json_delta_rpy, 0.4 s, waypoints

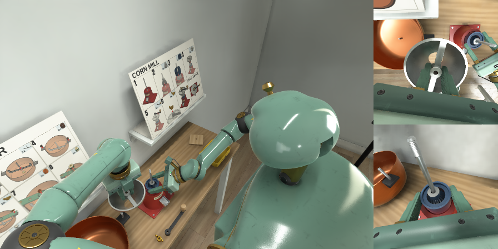R 501 17 124, 66 56 -50, 65 -76 0, 59. L 452 162 282, 1 0 -100, -14 -99 0, 22. Base. Camera 32 344 954, 49 -57 -66, -76 -65 0

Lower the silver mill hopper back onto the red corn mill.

{"right": {"position": {"x": 0.1, "y": 0.5, "z": -6.1}, "rotation": {"roll": 0.1, "pitch": -0.1, "yaw": 0.0}, "grip": 0.44}, "left": {"position": {"x": -0.3, "y": -0.1, "z": 0.7}, "grip": 0.00}, "base": {"forward": -0.1, "left": 0.0, "turn_left": 0.0}}
